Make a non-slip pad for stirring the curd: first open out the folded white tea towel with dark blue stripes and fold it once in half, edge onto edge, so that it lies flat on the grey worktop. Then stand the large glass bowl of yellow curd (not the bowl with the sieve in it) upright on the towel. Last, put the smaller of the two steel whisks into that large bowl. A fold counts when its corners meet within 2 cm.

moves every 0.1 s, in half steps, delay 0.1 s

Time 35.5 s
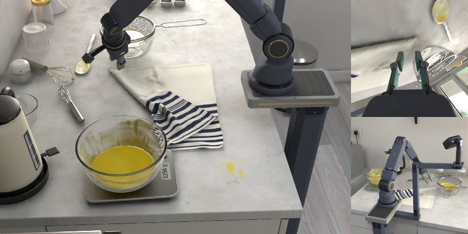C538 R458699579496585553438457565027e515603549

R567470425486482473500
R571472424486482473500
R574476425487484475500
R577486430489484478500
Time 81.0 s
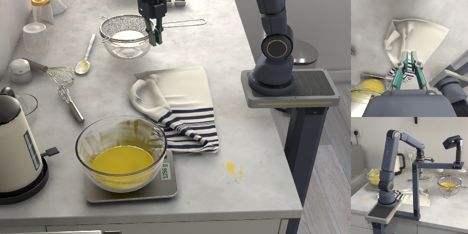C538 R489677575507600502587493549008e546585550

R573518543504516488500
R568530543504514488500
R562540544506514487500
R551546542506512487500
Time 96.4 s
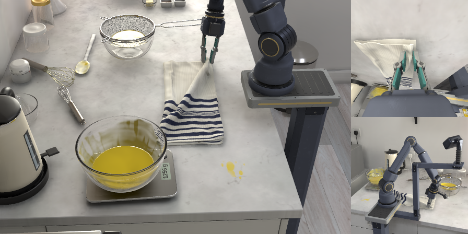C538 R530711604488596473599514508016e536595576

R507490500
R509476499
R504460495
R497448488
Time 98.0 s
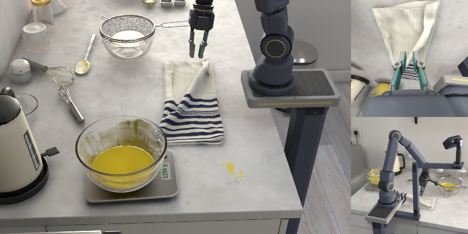C538 R518695586489598483599513508016e550584554

R461488409513502499500
R467490408516502500500
R478492406518502499500
R488496402522504498500
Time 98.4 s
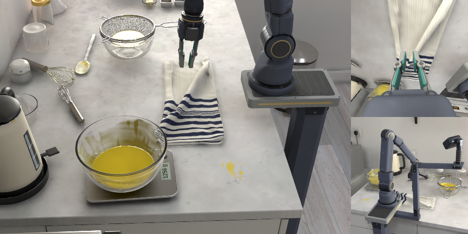C538 R510693567490599494599510508016e560581547

R494498401524504497500
R498500401522504498500
R510502400524504497500
R523504402527504498500
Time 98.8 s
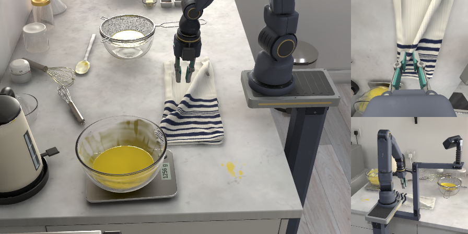C538 R508692545492599512599507508016e562581542

R544510410527506498500
R561516419526506496500
R569516425526504496500
R569516433526504496500
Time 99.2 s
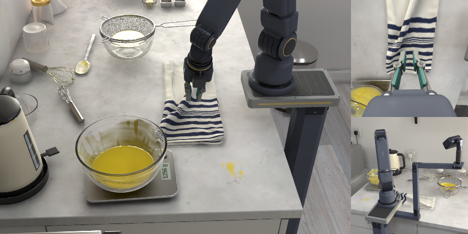C538 R517694525494594533600504507016e558582533

R563516446523506495500
R554518458519506496500
R541524475510504497500
R529530490
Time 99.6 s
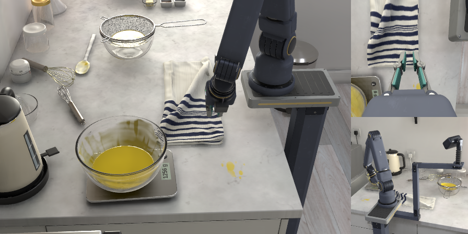C538 R530698512496587549600502505016e554586519

R524534497
R522532501
R513518502
hold
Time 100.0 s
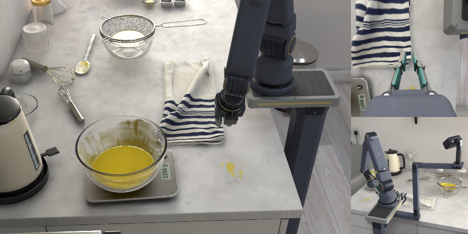C538 R536705511497586551600501504016e553589513

R500500500
hold
R498502501e492502502
R496514500
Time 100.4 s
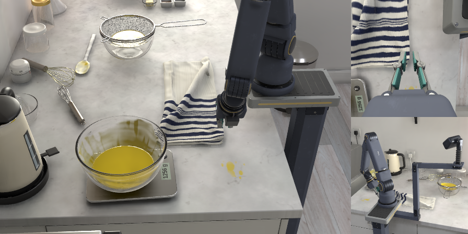C538 R536705511497586550600500504016e552589512

R492526502
R492526502
R496518500
R500516500
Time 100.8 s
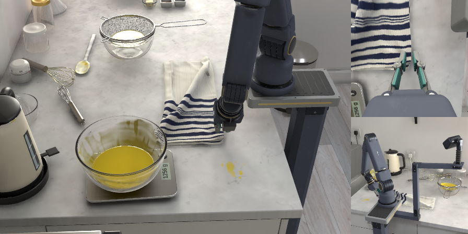C538 R535710511498586550600500504016e549592509

R500514500
R498508501
hold
R500500500
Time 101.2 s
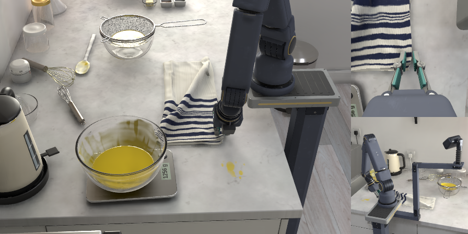C538 R535712511498586550600500504016e548593507

hold
R500500500500500500484
hold
hold
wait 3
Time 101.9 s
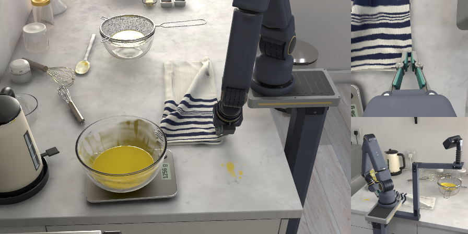C538 R535712511498586550600500504004e548593507

hold
hold
hold
hold
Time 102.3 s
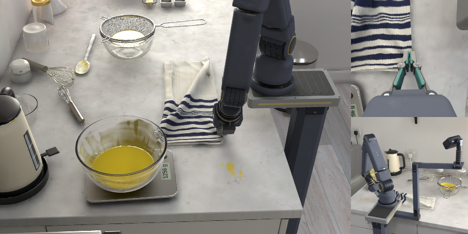C538 R535712511498586550600500504002e548593507

R499488498
R497476495
R497478488
R497486483
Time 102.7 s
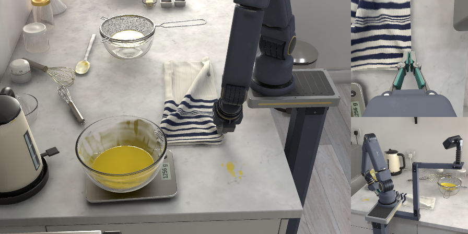C538 R534710511498587550600500504001e549592509

R498498485
R498510489
R499516494
R499516498
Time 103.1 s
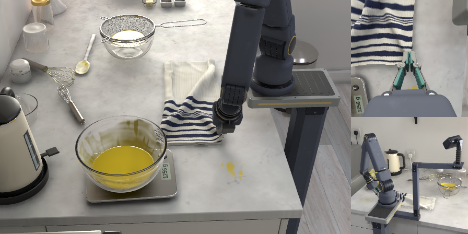C538 R534709508498586550600500504001e549592508

R500510500
hold
hold
hold
hold
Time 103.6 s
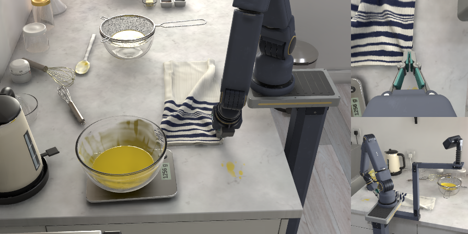C538 R534711508498586550600500504001e548594506

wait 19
R499504498
R499506498500500500514
R499504498500500500512
R502500499
hold
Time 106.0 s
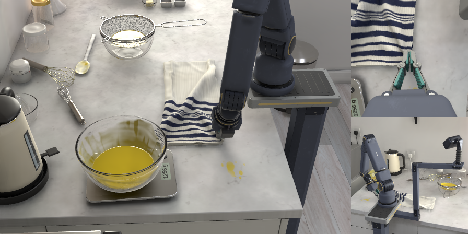C538 R534712507498586550600500504001e547594505

R502500499
R502500499
R502496499
R501480497
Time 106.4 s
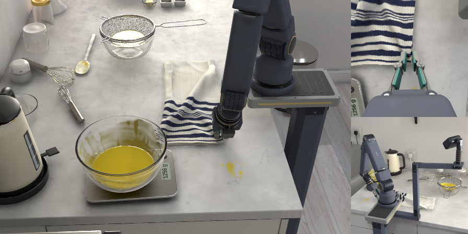C538 R534712507498586550600500504014e548594505

R500464496500498500506
R494462501496494498500
R487468510492488495518
R482474520489482493500
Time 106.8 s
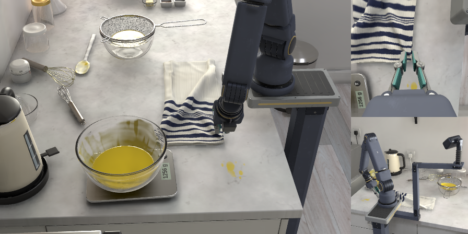C538 R534706507497587549600500506014e551590511

R476478526487476489529
R473480533484472489500
R472482535484472489528
R475484536484472489500
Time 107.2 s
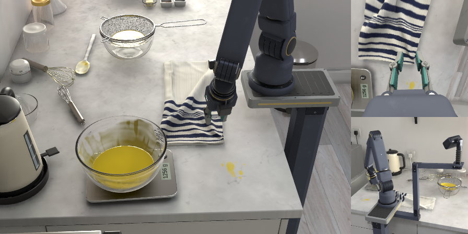C538 R529700512496592539597494524035e554585523

R477488535484472489519
R479492538484472489500
R483494541484472489508
R486498543484472489500
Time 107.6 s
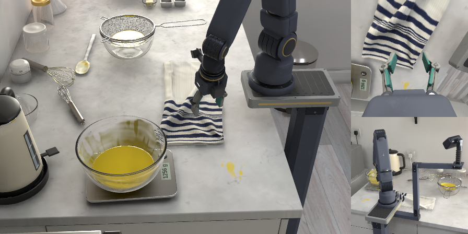C538 R523698520498597525589490545063e558582534

R489502544484472489509
R491504547484472489500
R491506550485470490509
R491506550485470490500
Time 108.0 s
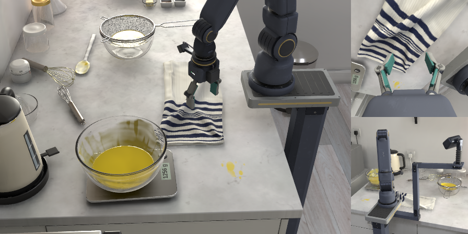C538 R521698530502599512577490563075e561581540

R493506551486472488510
R493508551486472488500
R492510549484470489509
R491508547485472490500
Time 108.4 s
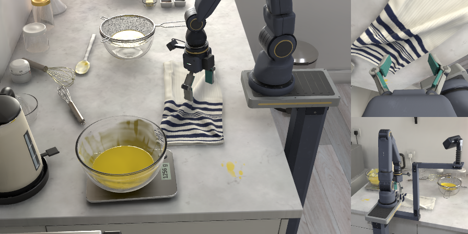C538 R519699542510600501561493579088e557582542

R493510546485474490505
R494518536489478493500
R496526524494486494500
R498534513498494497500
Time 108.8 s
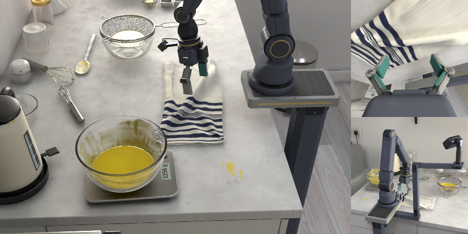C538 R518702551517598492544500590096e548584546

R499538505500498500500
R501524502
hold
hold
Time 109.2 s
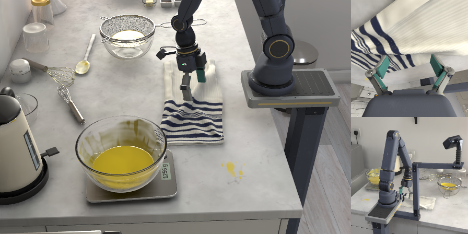C538 R517709553519598491542500591096e539587547

R499500498
R499506498
R498510501
R498510501
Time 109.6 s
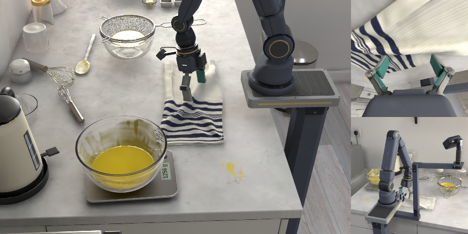C538 R517709553518598492542500591096e539587547

R498510501
R497510502
R494508501
R492508502
